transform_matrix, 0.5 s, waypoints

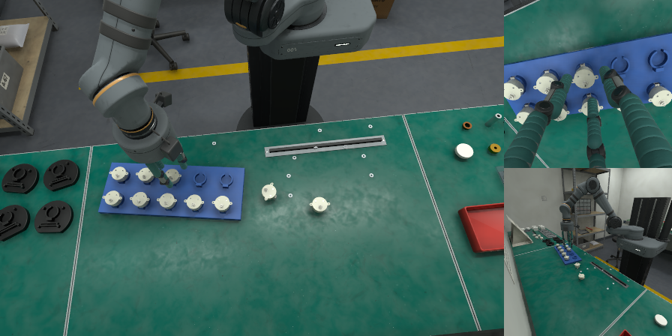R 439 -351 876, 1 -1 -100, -38 92 -1, 48. Base. Camera 754 -163 1528, -42 0 -91, 10 99 -4
matrix: -0.923 -0.384 0.006 0.439 -0.384 0.923 -0.006 -0.351 -0.003 -0.008 -1.000 0.876; gripper: 0.048
base: 0.000 0.000 0.000

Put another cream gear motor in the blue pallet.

matrix: -0.913 -0.409 -0.002 0.494 -0.409 0.913 0.001 -0.170 0.001 0.002 -1.000 0.884
